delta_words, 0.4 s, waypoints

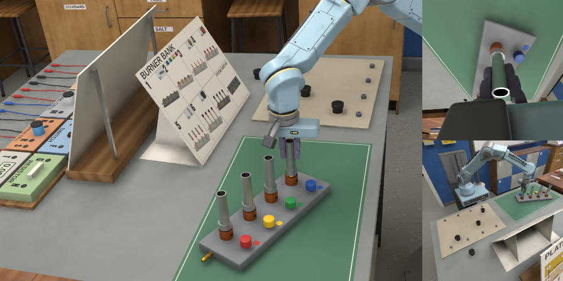R 93 750 1148, 0 100 0, 97 0 -25, 20. Base. Camera 860, -6 52 85, 99 11 0

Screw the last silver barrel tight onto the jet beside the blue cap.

R right 1 away 4 cw 18 close 9 B500500500
